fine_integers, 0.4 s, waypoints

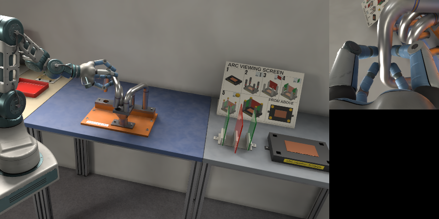R 580 61 1106, 87 -44 -22, 28 81 -52, 36, tips 0 -26 156, 29 0 157, 0 29 156, -27 0 156. Base. Camera -329 -876 1695, 71 49 -50, 61 -79 9
57959,6060,110638,-831,18514,-7294,3602,0,-2634,15597,2891,0,15677,0,2868,15647,-2669,0,15607,0,0,0

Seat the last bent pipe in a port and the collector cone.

58242,8126,108427,-2950,17719,-9192,2115,0,-242,14326,-893,100,13295,-200,-818,13359,698,100,13611,-16,1,1
